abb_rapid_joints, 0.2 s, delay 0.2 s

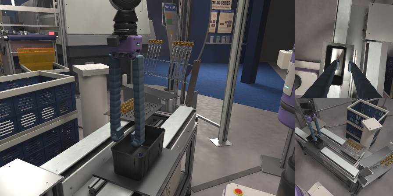R joints -36 57 101 -1 23 126, 605 409 188, -1 -1 -100, 100 0 -1, 44. Torso joints 209. Camera 307 913 507, 40 -86 -31, -91 -42 2
MoveAbsJ [-35.6,56.5,100.8,-0.8,23.2,126.2], vmax, fine, tool0;
g_MoveTo 44.0;
Set_torso [209.4];

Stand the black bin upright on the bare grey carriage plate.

MoveAbsJ [-35.6,50.3,101.6,-0.6,28.7,126.0], vmax, fine, tool0;
